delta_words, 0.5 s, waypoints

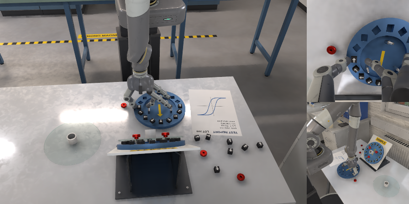R -50 820 855, 1 100 2, 100 -1 4, 40, tips 0 -33 176, 30 125 157, 0 30 178, -30 126 156. Base. Camera 1600, 0 69 73, 100 -1 0

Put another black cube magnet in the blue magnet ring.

R left 2 tipaway 0 open 1t500500500i500500500m500500500r500499500 B500500500
